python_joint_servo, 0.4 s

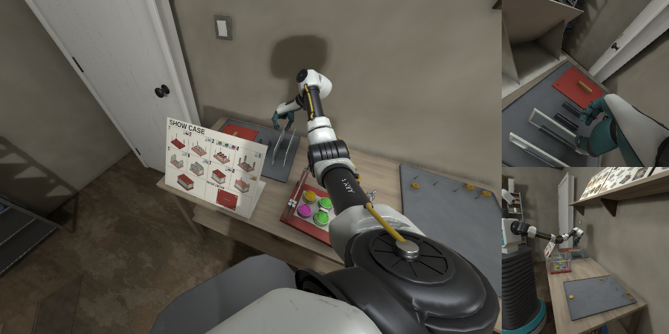R joints 59 35 52 52 -94 -57, 587 -466 172, 0 0 -100, 74 67 0, 24, tips 15 27 125, 24 66 125, 6 66 126, -10 40 66, -22 39 60. Torso joints 359. Base. Camera 75 -41 637, 58 -30 -76, -45 -89 1
arm.servo_j([1.028, 0.606, 0.913, 0.913, -1.645, -0.989])
arm.gripper.move(0.024)
arm.move_thumb(0.015, 0.027, 0.125)
arm.move_index(0.024, 0.066, 0.125)
arm.move_middle(0.006, 0.066, 0.126)
arm.move_ring(-0.010, 0.040, 0.066)
arm.move_little(-0.022, 0.039, 0.060)
torso.move(0.359)
base.move(0.000, 0.000, 0.000)

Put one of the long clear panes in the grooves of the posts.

arm.servo_j([1.033, 0.602, 0.905, 0.909, -1.643, -0.992])
arm.move_little(-0.021, 0.039, 0.060)
